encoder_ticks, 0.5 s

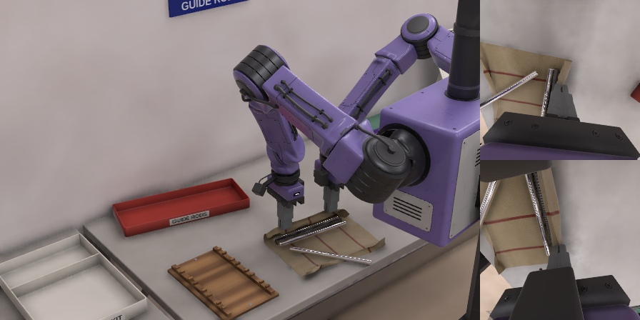R joints 105 19 51 110 -70 -63 26, 401 -50 849, 1 0 -100, 97 -23 1, 2. L joints 120 8 32 107 -52 -41 -25, 433 90 848, 0 0 -100, 97 -24 0, 2. Torso joints 781. Base. Camera -582 1209 1815, 64 -61 -46, -70 -72 -2
3245,2264,2633,3300,1251,1330,2343,2,3414,2142,2412,3268,1455,1577,1768,2,781,0,0,2048

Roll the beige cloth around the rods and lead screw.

3213,2267,2630,3232,1260,1333,2277,0,3357,2131,2423,3175,1483,1547,1726,0,781,0,0,2048
